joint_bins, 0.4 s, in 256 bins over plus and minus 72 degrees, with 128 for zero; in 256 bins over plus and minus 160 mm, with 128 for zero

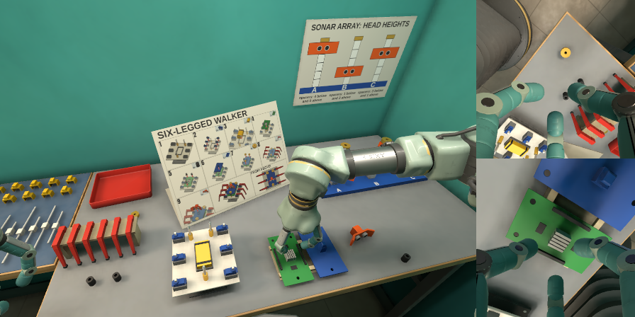R joints 92 50 -106 123 -125 92 46, 404 -229 80, 0 0 -100, -100 0 0, 42, tips 0 -29 147, 25 15 147, -26 15 146. L joints 80 63 -59 134 -132 140 86, 344 293 225, 0 0 -100, 36 93 0, 28, tips 0 23 147, 19 -11 147, -19 -11 147. Torso joints 359. Base. Head -13 38. Camera 109 -19 606, 76 -18 -62, -23 -97 0

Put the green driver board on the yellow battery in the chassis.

121 127 126 126 123 123 131 61 128 132 127 123 126 126 132 126 126 128 128 128 128 128 128 128 50 128 128 128 128 128 128 128 128 128 128 128 128 128 128 128
